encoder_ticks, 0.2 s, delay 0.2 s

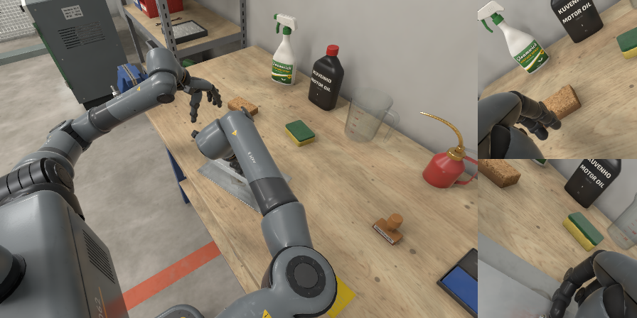R joints 85 16 -66 78 -131 82 -111, 531 187 932, 1 0 -100, 98 17 1, 0, tips 17 38 107, 24 51 109, 6 45 65, -13 42 58. L joints 8 68 10 125 53 -92 46, 521 408 1016, 1 0 -100, -95 -31 0, 90, tips 16 7 123, 28 -100 125, 6 -100 125, -17 -100 121. Torso joints 588. Camera 254 -263 1535, 34 60 -73, 85 -53 -4
3020,2225,1300,2941,558,2981,781,0,17,38,107,24,51,109,6,45,65,-13,42,58,2139,2825,2163,3471,2650,1006,2567,90,16,7,123,28,-100,125,6,-100,125,-17,-100,121,588

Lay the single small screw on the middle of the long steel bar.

3014,2221,1292,2936,553,2973,783,1,17,40,106,24,48,107,6,45,66,-13,41,59,2140,2825,2161,3468,2650,1007,2567,90,16,7,123,29,-99,125,6,-101,125,-17,-100,121,588
